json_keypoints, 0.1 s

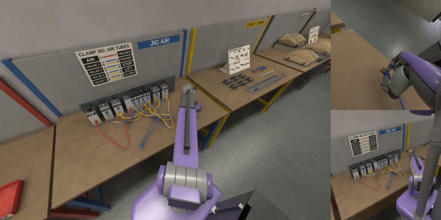R 369 -527 94, 17 -21 -96, -98 -1 -17, 0, tips 16 36 104, 19 58 104, 7 32 70, -8 29 64, -17 31 56. Base. Camera 16 117 838, 51 -45 -73, -66 -75 0
{"arm": {"points": [348.4, -502.8, 209.7, 379.1, -527.3, 95.9, 359.4, -527.6, 92.4], "thumb": [15.8, 35.9, 104.4], "index": [18.9, 58.0, 104.0], "middle": [7.1, 32.3, 69.7], "ring": [-8.1, 28.9, 64.3], "little": [-16.7, 30.7, 55.8]}, "base": [0.0, 0.0, 0.000]}

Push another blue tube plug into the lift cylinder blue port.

{"arm": {"points": [348.2, -503.0, 209.9, 378.9, -527.4, 96.0, 359.2, -527.7, 92.6], "thumb": [19.8, 52.9, 93.4], "index": [22.6, 42.5, 93.3], "middle": [7.1, 32.4, 69.8], "ring": [-8.4, 29.3, 62.6], "little": [-16.2, 30.6, 56.6]}}
